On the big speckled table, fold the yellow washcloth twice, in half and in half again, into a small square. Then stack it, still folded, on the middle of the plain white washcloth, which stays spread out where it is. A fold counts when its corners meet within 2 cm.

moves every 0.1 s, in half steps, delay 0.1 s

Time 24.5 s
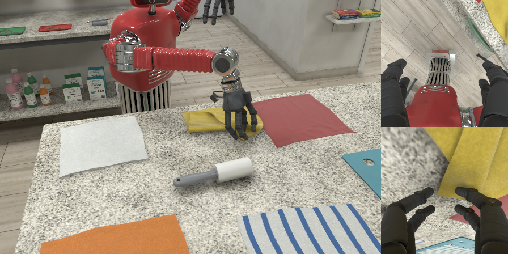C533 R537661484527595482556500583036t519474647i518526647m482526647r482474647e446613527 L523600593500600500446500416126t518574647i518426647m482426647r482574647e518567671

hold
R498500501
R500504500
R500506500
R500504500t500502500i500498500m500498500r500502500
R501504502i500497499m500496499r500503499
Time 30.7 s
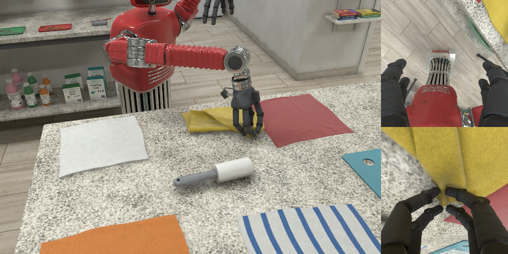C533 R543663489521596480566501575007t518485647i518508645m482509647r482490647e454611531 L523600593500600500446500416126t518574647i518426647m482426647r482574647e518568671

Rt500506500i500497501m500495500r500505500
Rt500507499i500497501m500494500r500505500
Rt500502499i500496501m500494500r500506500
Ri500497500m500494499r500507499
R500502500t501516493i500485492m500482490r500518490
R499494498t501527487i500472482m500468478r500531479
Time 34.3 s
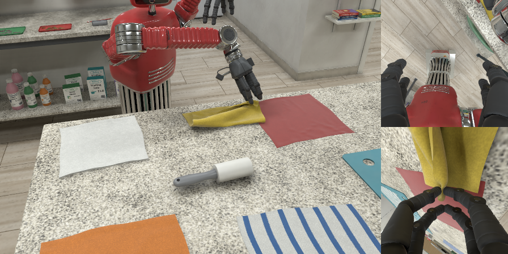C533 R551655528544578456490553584001t519488647i518505646m482505647r482494647e446600532 L523600593500600500446500416126t518574647i518426647m482426647r482574647e518567671

hold
hold
hold
hold
R491504501497500499500
R483512503
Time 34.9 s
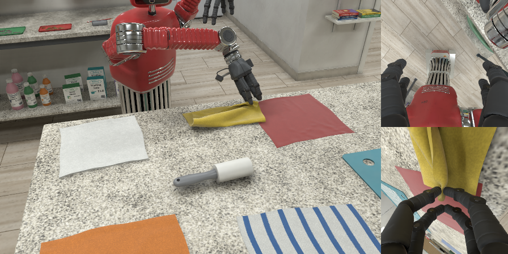C533 R551656529545578455490554584001t519488647i518505646m482505647r482494647e446599532 L523600593500600500446500416126t518574647i518426647m482426647r482574647e518567671

R483514506495500499500
R487512510495498499500t499515493i500482490r500520489
R494508509t499511495i500488493m500487492r500513492
R495502503t499502498i500501498m500501497r500500497
Rt499496499i500510500m500511499r500490499
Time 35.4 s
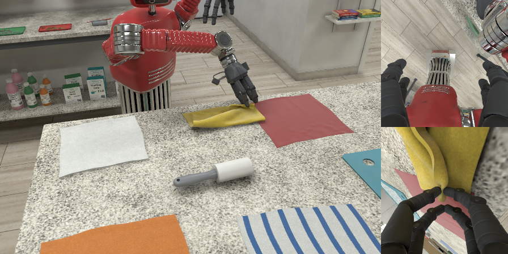C533 R548660530546575453490557582002t519488647i518506646m482505647r482494647e445600532 L523600593500600500446500416126t518574647i518426647m482426647r482574647e518567671

Rt499495499i500511500m500511500r500490500
Rt500495500i500510501
Ri500505501
Rt500500501i500501500
Rt500498500i500502500m500503500r500497500
R498490501t500496500i500503500m500505500r500495500
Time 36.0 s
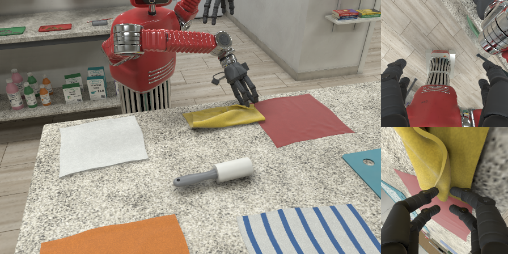C533 R548660530546576453490557582018t518483647i518517646m482516647r482484646e445600532 L523600593500600500446500416126t518574647i518426647m482426647r482574647e518567671

R498484501t500498500i500501500m500502500r500498500
R499476505507502503500t500496500i500503500m500504500r500496500
R498468508516502507500t500498500m500502500
R498456508522502510500t500495500i500505500m500506500r500494500
R497450507526502512500t500494500i500506500m500506500r500494500
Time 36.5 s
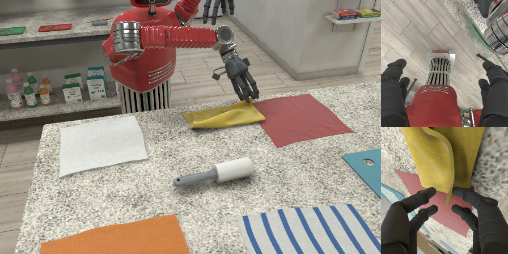C533 R548654531542581460489549587028t518478647i518522646m482522647r482478646e444598533 L523600593500600500446500416126t518574647i518426647m482426647r482574647e518567671

R498464504520502509500
Rm500503500
hold
Ri500501500
R498496501
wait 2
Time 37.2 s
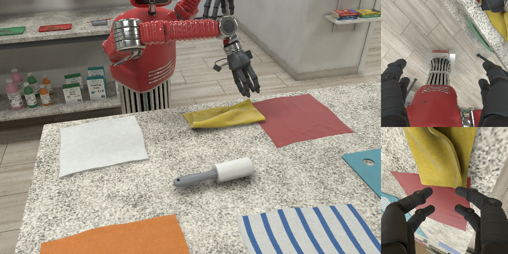C533 R547650532538586467488540591038t518473647i518527647m482527647r482473646e445597533 L523600593500600500446500416126t518574647i518426647m482426647r482574647e518567671

R493498485502498503500
R488498465504494510500e494514490
R482500448505492516500e494520487
R480502437506488517500
R480506433507488519500
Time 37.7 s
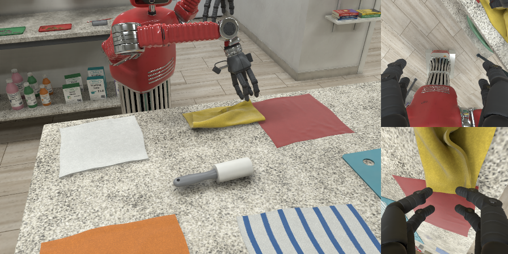C533 R544650522532591472479535591038t518473647i518527647m482527647r482473646e444600531 L523600593500600500446500416126t518574647i518426647m482426647r482574647e518567671

R477508432507488519500
R479512435507488519500
R482514443507490519500
R486514454504492514500e518520498
R489512467501494509500
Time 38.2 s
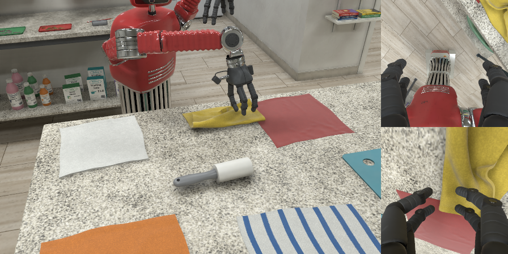C533 R539654507519596481465525590038t518473647i518527647m482527647r482473646e447604531 L523600593500600500446500416126t518574647i518426647m482426647r482574647e518567671

R485518483499492505500
R485522502498490504500
R480520517498486504500
R475510525498484504500
R469502526497482507500
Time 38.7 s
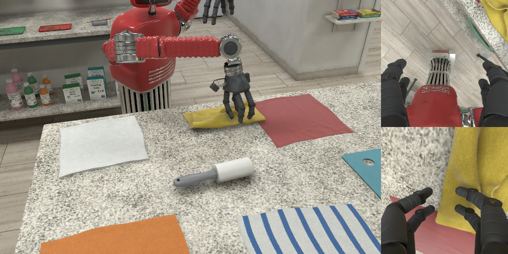C533 R535660507517597481455524586038t518473647i518527647m482527647r482473646e444606528 L523600593500600500446500416126t518574647i518426647m482426647r482574647e518568671

R467498527495480508500
R466496525497476507500e468502489
R466496525498474504500e467504488
R466496521499470503500e459506487
R463496520498468501500e457508487
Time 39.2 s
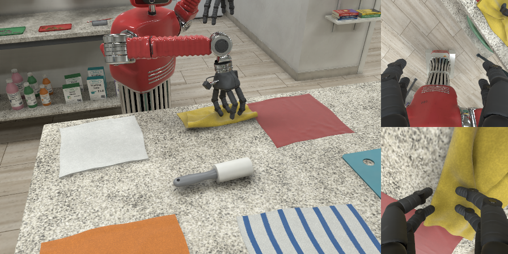C533 R527660514516597482436524573038t518473647i518527647m482527647r482473646e435606526 L523600593500600500446500416126t518574647i518426647m482426647r482574647e518567671

R462496518500466500500
R462498514500468500500
R473496509501478502500
R487496506501490502500
hold
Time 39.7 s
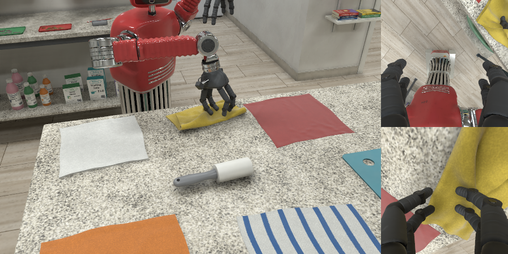C533 R520659517520597486421524557038t518473647i518527647m482527647r482473646e426607524 L523600593500600500446500416126t518574647i518426647m482426647r482574647e518567671

hold
R498494501t500499500i500501500m500501500r500498500
R498488501t500496500i500505500m500505500r500495500
R497482499500496500500t500492500i500508500m500508500r500492500
R493480500501490502500t500490500i500511500m500511500r500489500
R487480498500484504500t500489500i500512500m500512500r500488500
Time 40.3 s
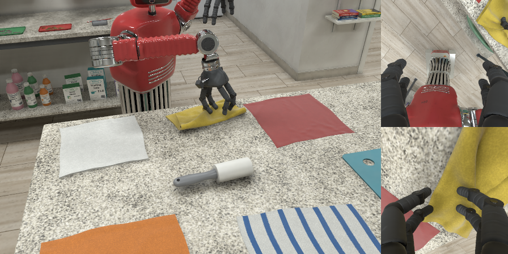C533 R519658517519597486420524555049t518467647i518532647m482532647r482468646e426607524 L523600593500600500446500416126t518574647i518426647m482426647r482574647e518568671

R484482500501478506500t500489500i500512500m500512500r500488500
R480482503501474509500t500489500i500512500m500512500r500488500
R477486505502472511500t500488500i500512500m500512500r500488500
R477488505502468511500i500509500
R476492503502468511500e498508497
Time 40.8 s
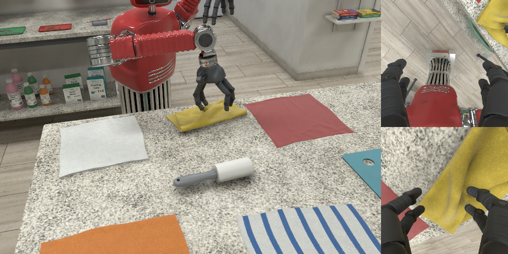C533 R515654517515599492409517537084t518450647i518549647m482549647r482450647e424606524 L523600593500600500446500416126t518574647i518426647m482426647r482574647e518568671

R479494504503466512500
R480498503505466511500
R483496503504466510500
R483496503502468511500
R486498504502470511500
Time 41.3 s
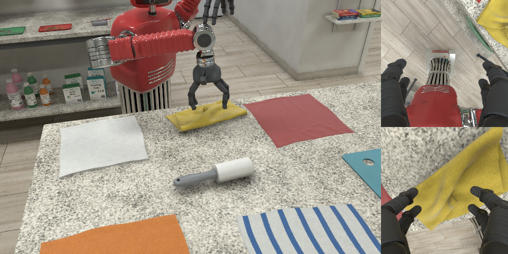C533 R510654518507600498401507508090t518447647i518553647m482552647r482447647e425607524 L523600593500600500446500416126t518574647i518426647m482426647r482574647e518568671

R488500503501474509500
R490500504502476508500
R492500502501482506500
R497500502500490504500
hold
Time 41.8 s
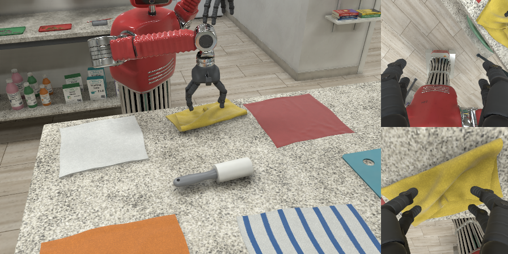C533 R507654519500600500401500488090t518447647i518553647m482552647r482447647e426607524 L523600593500600500446500416126t518574647i518426647m482426647r482574647e518568671

R498496501500500500500
hold
R498498501
R499512498t500499500i500501500m500501500r500499500
R498526497
R498532497
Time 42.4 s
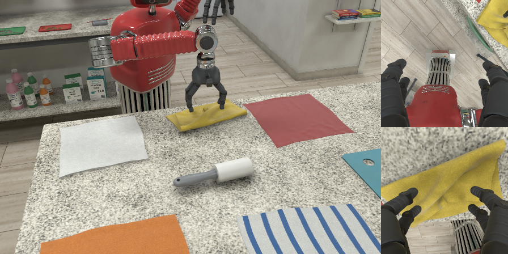C533 R507656518500600500401500487091t518447647i518553647m482553647r482447647e426607524 L523600593500600500446500416126t518574647i518426647m482426647r482574647e518568671

R497528499m500501500
R499516503
R499506503
R498502501
R498502501t500499500i500502500m500502500r500498500
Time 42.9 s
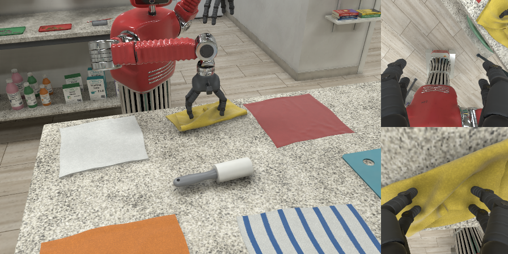C533 R507662518500600500401500487091t518446647i518553647m482553647r482447647e426609523 L523600593500600500446500416126t518574647i518426647m482426647r482574647e518568671

R496502500500502500500t500498500r500497500
R494502501500504500500t500499500r500498500
R494502501500506500500t500497500i500504500m500504500r500496500
R492500502t500499500i500502500m500502500r500498500
R492500502500504500500t500496500i500506500m500506500r500495500
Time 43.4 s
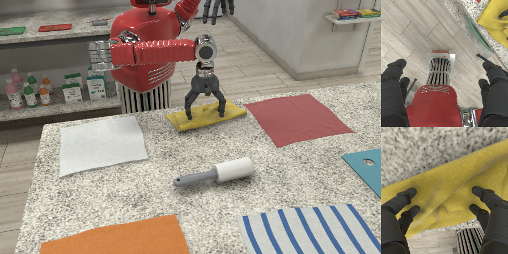C533 R507663518500600500401500490096t518444647i518556647m482556647r482444647e425609523 L523600593500600500446500416126t518574647i518426647m482426647r482574647e518568671

R492500502500504500500t500498500i500503500m500503500r500497500
R494500501500504500500t500495500i500507499m500507499r500494500
R494500501t500498500i500504499m500504499r500496500
R494500501500502500500t500495499i500508499m500508498r500493499
R492500502500502500500t500498499i500504499m500505499r500495499
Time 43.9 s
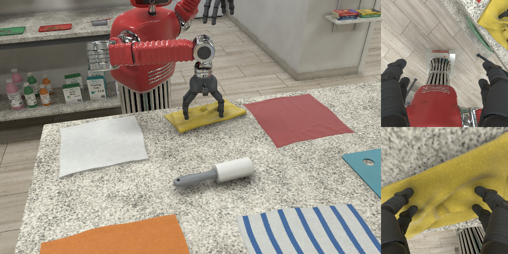C533 R505663519500600500400500492106t518439647i518560647m482560647r482440647e424609523 L523600593500600500446500416126t518574647i518426647m482426647r482574647e518568671

R492500502500502500500t500495499i500507499m500507499r500492499
R494500501500502500500t500498500i500504499m500504500r500495499
R494498501t500495500i500507500m500506500r500493499
R494500501t500493500i500509500m500508500r500490499
Rt500492499i500509499m500508499
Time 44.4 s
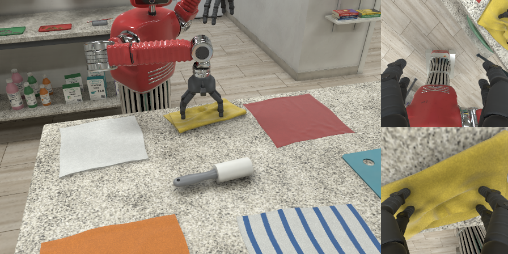C533 R504663519500600500400500494122t518431646i518570646m482570646r482431646e422610522 L523600593500600500446500416126t518574647i518426647m482426647r482574647e518568671

Rt500495500i500506499m500506499r500493499
Rt500499500
Rt500501501i500501500m500501500r500499500
Rt500503501i500499501m500498501r500501501
Rt500508502i500490503m500490503r500510503
Rt500513503i500482505m500482505r500518505
Rt500518503i500474505m500474505r500526505
